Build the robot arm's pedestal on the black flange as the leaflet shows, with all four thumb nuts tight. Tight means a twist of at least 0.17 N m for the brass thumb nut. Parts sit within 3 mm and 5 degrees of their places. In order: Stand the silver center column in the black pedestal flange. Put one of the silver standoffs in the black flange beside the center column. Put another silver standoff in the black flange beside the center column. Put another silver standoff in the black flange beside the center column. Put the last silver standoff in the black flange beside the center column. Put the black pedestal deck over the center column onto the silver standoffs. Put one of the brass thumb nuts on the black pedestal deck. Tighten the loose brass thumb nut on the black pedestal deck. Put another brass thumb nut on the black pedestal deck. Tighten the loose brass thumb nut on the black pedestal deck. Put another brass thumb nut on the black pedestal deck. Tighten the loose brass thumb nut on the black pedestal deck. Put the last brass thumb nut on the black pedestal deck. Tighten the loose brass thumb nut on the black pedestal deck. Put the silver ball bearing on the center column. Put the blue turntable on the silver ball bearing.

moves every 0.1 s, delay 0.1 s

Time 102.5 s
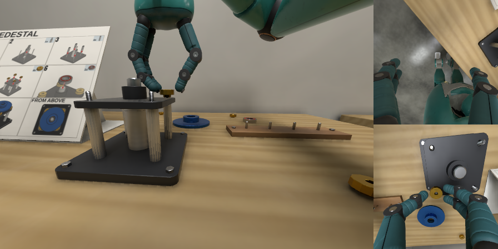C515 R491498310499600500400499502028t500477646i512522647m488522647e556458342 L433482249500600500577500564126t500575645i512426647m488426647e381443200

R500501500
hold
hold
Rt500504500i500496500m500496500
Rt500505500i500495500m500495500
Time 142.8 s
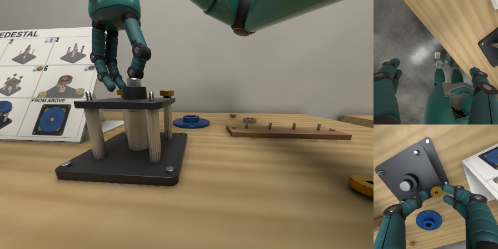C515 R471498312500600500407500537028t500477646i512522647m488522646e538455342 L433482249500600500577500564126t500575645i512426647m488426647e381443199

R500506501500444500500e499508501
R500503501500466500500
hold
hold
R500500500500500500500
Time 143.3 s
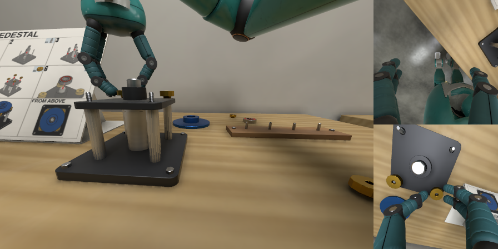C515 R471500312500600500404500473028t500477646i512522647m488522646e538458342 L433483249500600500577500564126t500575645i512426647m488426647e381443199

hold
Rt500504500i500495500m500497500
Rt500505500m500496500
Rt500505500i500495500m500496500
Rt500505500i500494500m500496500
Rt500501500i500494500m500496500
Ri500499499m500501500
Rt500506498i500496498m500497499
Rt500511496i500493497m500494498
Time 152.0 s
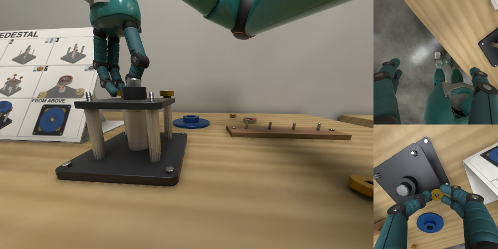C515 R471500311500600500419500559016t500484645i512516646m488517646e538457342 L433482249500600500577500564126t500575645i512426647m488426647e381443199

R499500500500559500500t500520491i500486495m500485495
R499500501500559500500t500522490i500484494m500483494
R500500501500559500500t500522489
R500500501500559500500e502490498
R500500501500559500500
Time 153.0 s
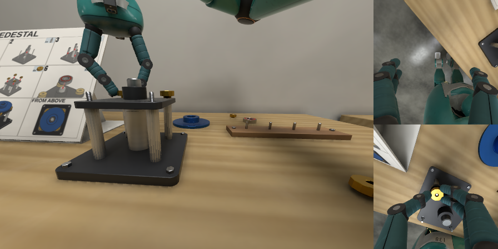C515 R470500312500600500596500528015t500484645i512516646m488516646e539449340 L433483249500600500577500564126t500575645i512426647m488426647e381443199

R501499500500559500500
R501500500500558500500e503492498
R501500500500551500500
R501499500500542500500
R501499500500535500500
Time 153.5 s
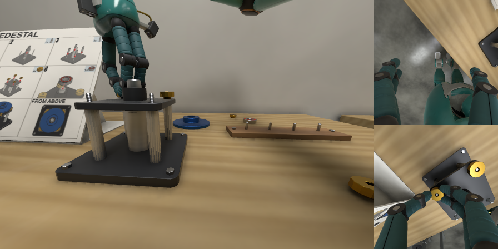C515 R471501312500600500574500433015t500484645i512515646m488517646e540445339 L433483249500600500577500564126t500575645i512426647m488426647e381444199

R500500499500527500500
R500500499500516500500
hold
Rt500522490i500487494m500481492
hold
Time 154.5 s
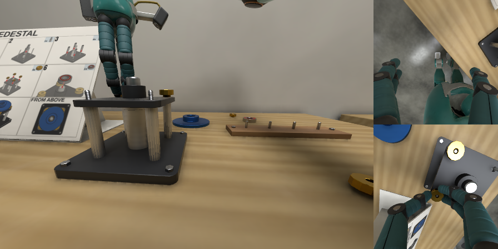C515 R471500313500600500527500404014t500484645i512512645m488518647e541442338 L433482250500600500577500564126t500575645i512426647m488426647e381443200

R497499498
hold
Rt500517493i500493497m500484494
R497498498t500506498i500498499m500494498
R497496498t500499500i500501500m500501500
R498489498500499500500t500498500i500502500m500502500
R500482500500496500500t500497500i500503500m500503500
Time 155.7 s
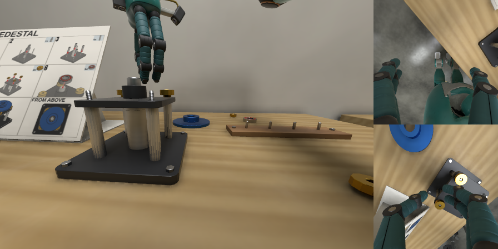C515 R482494322500600500556500417031t500475645i512522646m488525647e552442339 L433482249500600500577500564126t500575645i512426647m488426647e381443199

R545509536500465500500t500499500e551507491
R545510537500463500500
R545511538501461500500
R545513538501460499500
R545513538500460499500
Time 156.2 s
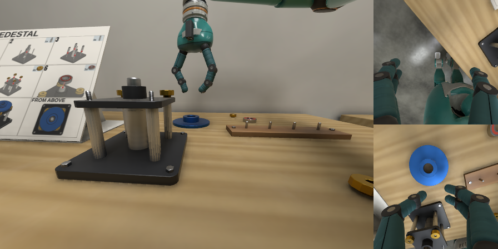C515 R507499342500600500596500471034t500474645i512524646m488525647e579447333 L433482249500600500577500564126t500575645i512426647m488426647e381443199

R544513537500461500500
R544514537501462500500
R545514537501463500500
R544514536500464500500
R541513534500465500500
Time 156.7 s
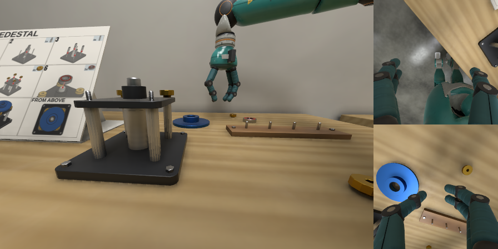C515 R532507362500600500591500541034t500474645i512524646m488525647e595448324 L433482249500600500577500564126t500575645i512426647m488426647e381443199

R536511530501468500500
R526508522501472500500
R515505512501477500500
R506502505501486499500
hold
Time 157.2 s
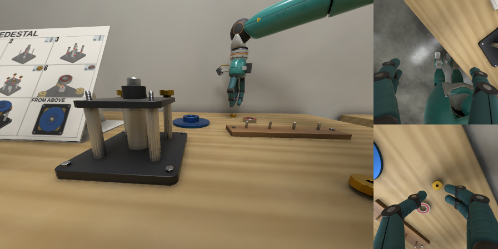C515 R547512374500600500560500580034t500474645i512524646m488525647e599448321 L433482249500600500577500564126t500575645i512426647m488426647e381443199

R500500500500499500500
hold
R500500500
R499502500
R499513499
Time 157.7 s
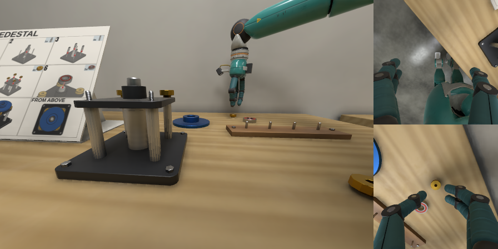C515 R547512374500600500558500582034t500474645i512524646m488525647e599448321 L433482249500600500577500564126t500575645i512426647m488426647e381443200

R499524499
R499525499
R500519500
R500510500
hold
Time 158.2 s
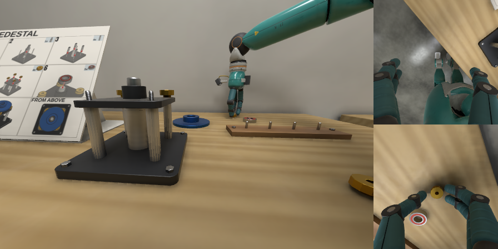C515 R547522374500600500558500582034t500474645i512524646m488525647e598449322 L433482249500600500577500564126t500575645i512426647m488426647e381443200

hold
R500500500
Rt500504500i500497500m500496500
Rt500505500i500496500m500495500
Rt500505500i500496500
Rt500505500i500496500m500495500
Rt500505500i500496500m500495500
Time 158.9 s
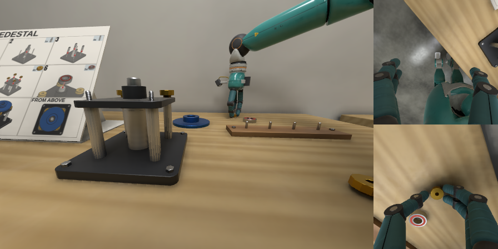C515 R547522374500600500558500582025t500479645i512521646m488521647e598449322 L433482249500600500577500564126t500575645i512426647m488426647e381443200

Rt500505500i500496500m500495500
Rt500501500i500501500m500495500
Rt500501500i500499500m500499500
Rt500507497i500495498m500496498
Rt500513495i500491497m500492497
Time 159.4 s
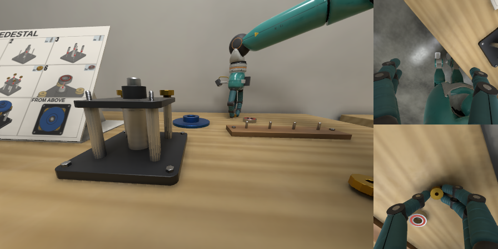C515 R547522374500600500558500582020t500481646i512519647m488517647e598449322 L433482249500600500577500564126t500575645i512426647m488426647e381443200

Rt500512495
Rt500510496
Rm500492497
hold
Rt500510496i500491497
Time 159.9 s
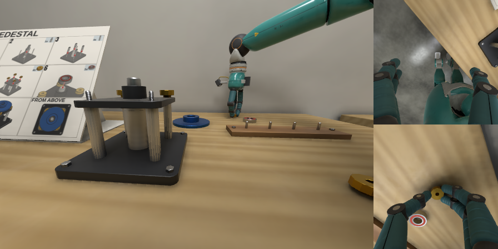C515 R547522374500600500558500582017t500484645i512519646m488516646e598449322 L433482249500600500577500564126t500575645i512426647m488426647e381443200

R500498500m500491497
R499489499500497500500
R497478497500493500500
R488470488500486500500
R478466477500479500500
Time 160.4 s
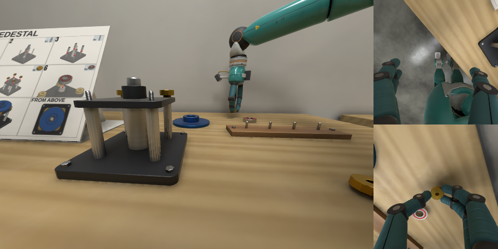C515 R545516373500600500552500586017t500484645i512519646m488516646e599449321 L433482249500600500577500564126t500575645i512426647m488426647e381443200

R470467468500473500500
R465472463500470500500
R463477460499469500500t500513495i500489496m500490496
R462479459499467500500t500514494i500488496m500489496e485498511
R462482459499465500500e480495513
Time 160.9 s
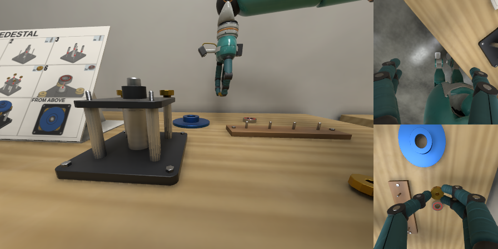C515 R528500354500600500500500600016t500484645i512518646m488516646e596447323 L433482249500600500577500564126t500575645i512426647m488426647e381443200

R461484458500464500500t500511496i500490497m500492497e475496516
R460487457500464500500t500510497i500491498m500493498e470498518
R460488456499463500500e464498519
R460488456499462500500t500509497e458495518
R460489457499464500500t500510496i500491497e454494516
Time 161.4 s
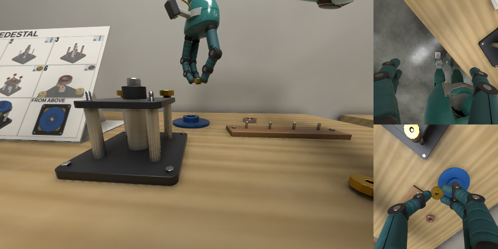C515 R506492331500600501436499577017t500484645i512519647m488516646e582446332 L433482249500600500577500564126t500575645i512426647m488426647e381443200

R460491456499464500500e449494514
R460493456499465500500e445495511
R459493457500467501500t500509496
R459495456500468501500
R461498458499471500500
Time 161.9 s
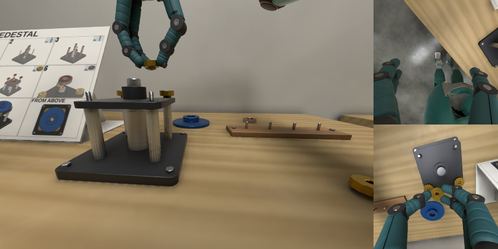C515 R483488307500600501402500521017t500483645i512519647m488516646e553443339 L433482249500600500577500564126t500575645i512426647m488426647e381443200

R464503462499474500500e446500494
R475508474500479501500m500494498e464501494
R486511485500485501500e480504497
R495508494499492500500
hold
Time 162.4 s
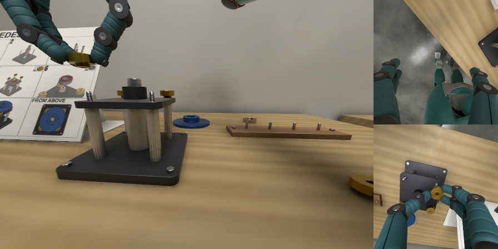C515 R469491292500600500402500481017t500483645i512518647m488515646e529443337 L433482249500600500577500564126t500575645i512426647m488426647e381443200

hold
R500500500
R500501500500499501500
R500503501500492501500
R500505502500485500500
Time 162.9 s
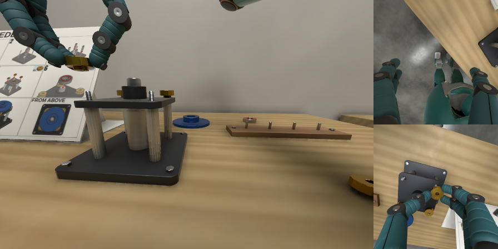C515 R469491292500600500403500478017t500483645i512518647m488515646e528444337 L433482249500600500577500564126t500575645i512426647m488426647e381443200

R500507501500482500500
R500508501500483500500
R500508501500490500500
R500508500
R500507500
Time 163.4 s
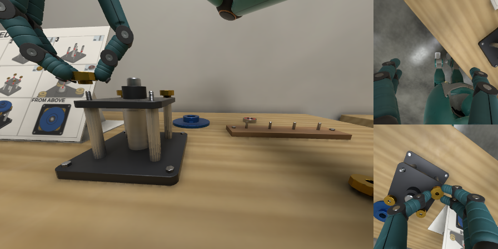C515 R469495293500600499411500454017t500483645i512518647m488515646e528448338 L433482249500600500577500564126t500575645i512426647m488426647e381443199

R500507500
R500506500
R500506500
hold
R500501500
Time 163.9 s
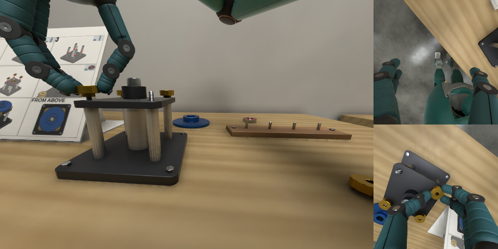C515 R469499293500600499411500454017t500483645i512518646m488515646e528450339 L433482249500600500577500564126t500575645i512426647m488426647e381443199

Rt500511496i500491497m500493498
hold
R500500500501503500500
R500500499500524500500t500509497i500492497m500495498e501492498
R501501499500547500500t500508497i500493497
R501501499500557500500i500493498m500496498
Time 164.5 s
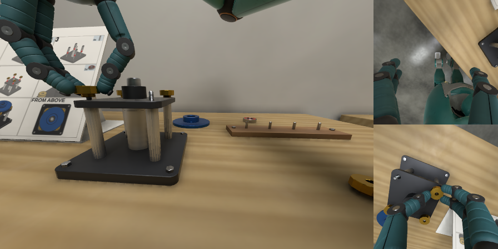C515 R470499292500600500402500478017t500483645i512518646m488515646e528449339 L433482249500600500577500564126t500575645i512426647m488426647e381443199

R500501499500558499500t500509497m500495498e501488496
R500501499500559500500
R499500498500559500500t500511496i500491497m500493498
R499500499500558500500t500512496e502487496
R499501499500558500500
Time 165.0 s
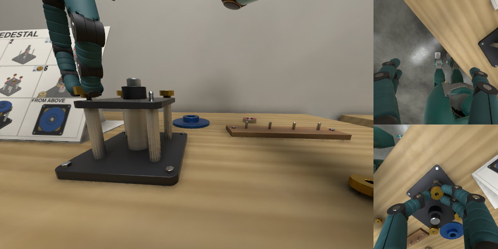C515 R470499292500600500436500577017t500483645i512518646m488515646e529443337 L433482249500600500577500564126t500575645i512426647m488426647e381443199

R498501499500558501500
R498501500500559501500e502489496
R498500500500559500500
R498500500500559500500
R498501501500558500500e502488495
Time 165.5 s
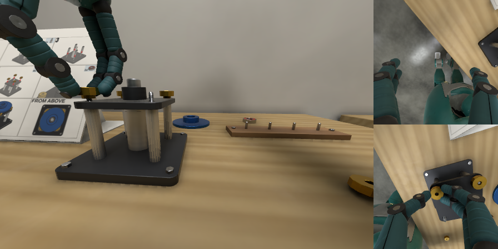C515 R469499291500600500540500592016t500483645i512518646m488515646e530437335 L433482249500600500577500564126t500575645i512426647m488426647e381443200

R498500501500558500500
R498500501500559500500
R498501502500559500500e502487494
R499500502500559500500
R499500502500559500500
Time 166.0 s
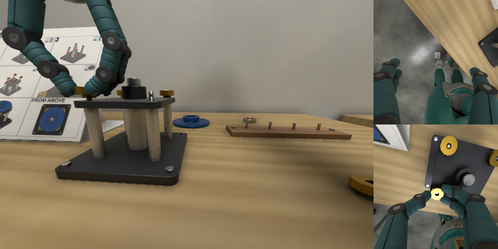C515 R468499292500600500600500505016t500483645i512518646m488516646e531430332 L433482249500600500577500564126t500575645i512426647m488426647e381443200

R500500502500559500500e502488493
R500500502500559500500
R500500502501558500500
R501500501501558500500e502485491
R501500501500558500500
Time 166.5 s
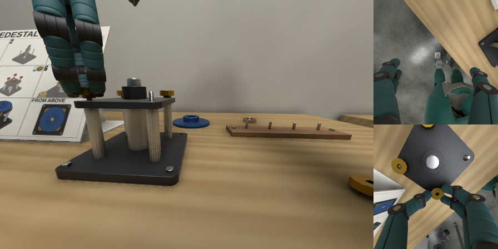C515 R468499292500600500550500413016t500484645i512519646m488516646e532424328 L433482249500600500577500564126t500575645i512426647m488426647e381443200

R501500501500559500500
R501500501500558500500e502486489
R501500500500554500500
R501500500500534500500
R500500500500512500500
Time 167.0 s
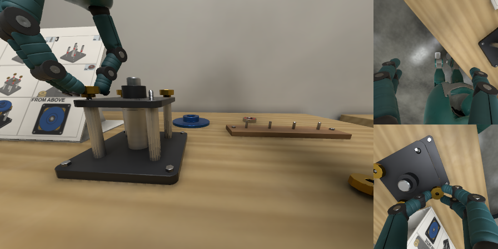C515 R469499293500600500451500413016t500484645i512518646m488515646e533416323 L433482249500600500577500564126t500575645i512426647m488426647e381443200

hold
hold
R500498499t500508497i500493498m500494498
R500497498500496500500t500503499i500497499m500498499
R500495498500475500500t500499500i500501500m500501500
R500493499500453500500t500498500i500502500m500502500e502508508
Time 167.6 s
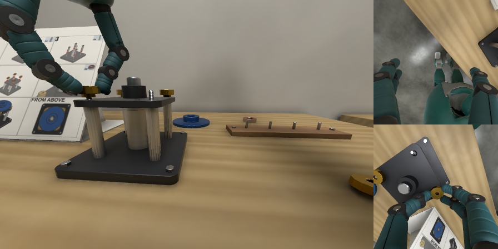C515 R469499293500600500449500414017t500483646i512519646m488515646e533415322 L433482249500600500577500564126t500575645i512426647m488426647e381443199

R500494500500443500500t500498499i500504500m500504500e501510509
R499497500500442500500t500496500i500504500m500505500e500512509
R499499500500442500500t500496500i500501500
R499499500500441500500m500503500
R500500499500441500500e498512508
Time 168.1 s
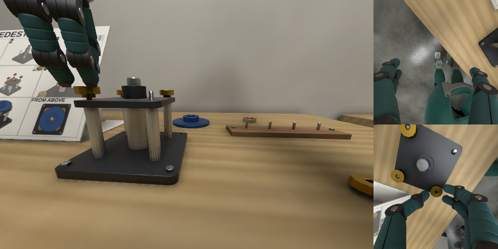C515 R469496292500600500546500411025t500479646i512522646m488520646e533421327 L433482249500600500577500564126t500575645i512426647m488426647e381443200

R500501499500440500500i500500501
R500500499500441500500
R500500500500442500500e497512506
R500500500500442500500
R500501499500441500500
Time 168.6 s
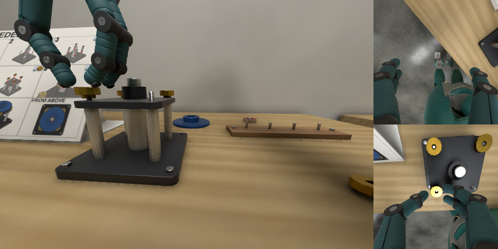C515 R469496292500600500600500501027t500477646i512522647m488522646e532429331 L433482249500600500577500564126t500575645i512426647m488426647e381443199

R500501499500441500500e497511505
R500500500500441500500
R501500499500441500500
R501500499500441500500e497511504
R501500500500440500500
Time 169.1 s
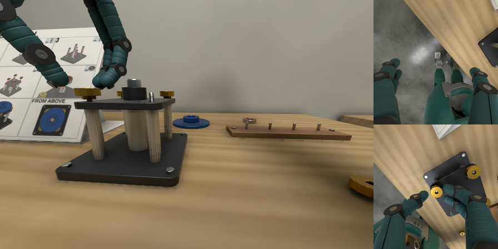C515 R469497292500600500544500590027t500477646i512522647m488522646e530436334 L433483249500600500577500564126t500575645i512426647m488426647e381443199

R501500500500441500500
R501500500500441500500e498511504
R500500501500441500500
R500500501500442500500
R500501500500442500500e497511503
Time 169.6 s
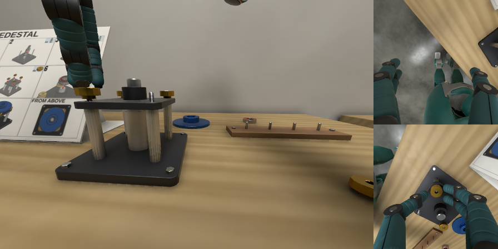C515 R469497292500600500438500578027t500477646i512522647m488522646e529442337 L433482249500600500577500564126t500575645i512426647m488426647e381443199

R500503500500441500500
R501505501500440500500e497514503
R500506501500441500500e497514503
R500506501500446500500e497512502
R500504501500466500500
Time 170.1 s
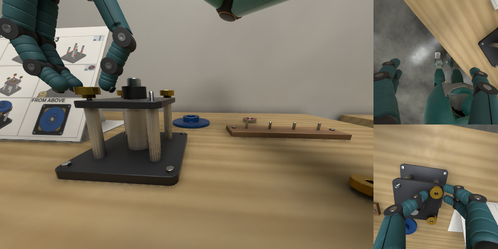C515 R469498292500600500402500479027t500477646i512522647m488522646e527449338 L433482249500600500577500564126t500575645i512426647m488426647e381443200

R500501500500487500500
hold
hold
Rt500505500i500495500m500496500
Ri500494500
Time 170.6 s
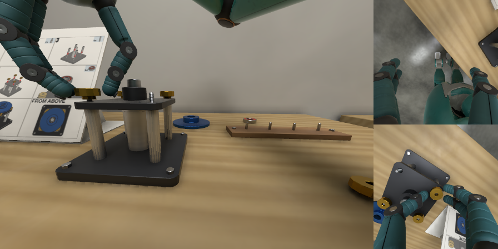C515 R469499292500600500413500450027t500477646i512522647m488522646e527452339 L433483249500600500577500564126t500575645i512426647m488426647e381443199

Rt500505500i500494499m500496500
Rt500501499i500494499m500495500
R500500500500504500500i500499499
R500500500500525500500m500498500
R500500499500547500500t500506499i500496499m500498499e503491499
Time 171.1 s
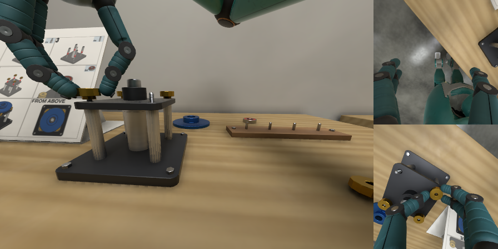C515 R469500292500600500410500457020t500480645i512517647m488517647e527452339 L433483249500600500577500564126t500575645i512426647m488426647e381443199

R500500499500557500500t500511497i500492498m500495498
R500500499500558500500t500514496i500490497m500492497e503488498
R500500499500559500500m500491497
R500500499500559500500
R499500499500559500500e502487496
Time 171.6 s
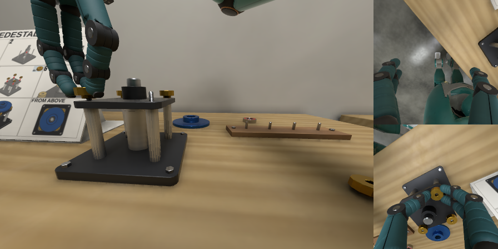C515 R469499292500600500419500558016t500483645i512516647m488517647e528446338 L433482249500600500577500564126t500575645i512426647m488426647e381443199

R499500500500559500500
R499499500500559500500
R499500500500559500500e504488497
R499500500500559500500
R499500500501559500500
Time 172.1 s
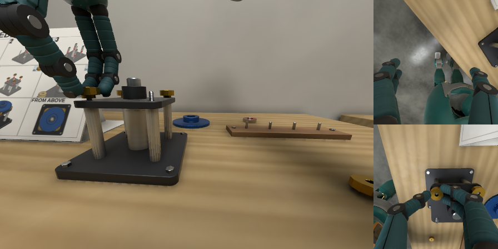C515 R469499291500600500517500599016t500483645i512516647m488517647e529440336 L433482249500600500577500564126t500575645i512426647m488426647e381443199

R499500500500559500500e501487494
R499500500500559500500
R500500500500559500500
R500500501500559500500e503488495
R500500501500559500500
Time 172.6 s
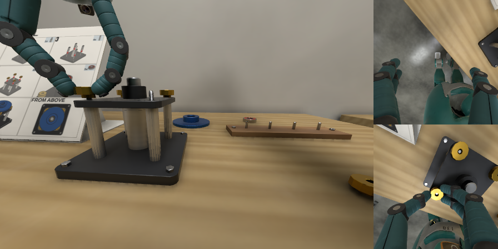C515 R469499292500600500596500529016t500483645i512516647m488517647e530433333 L433482249500600500577500564126t500575645i512426647m488426647e381443200

R500500500500559500500
R501500500500559500500e502487493
R501500501500559500500
R501500500500559500500
R501500500500559500500e503486492
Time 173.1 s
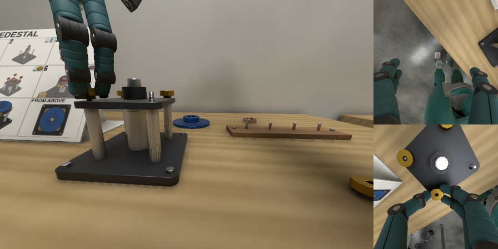C515 R469500292500600500568500427016t500483645i512516647m488517647e532427330 L433482249500600500577500564126t500575645i512426647m488426647e381443199

R501500500500559500500
R501500499500559500500
R500500499500559500500e500486490
R500499499500555500500
R500499499500534500500
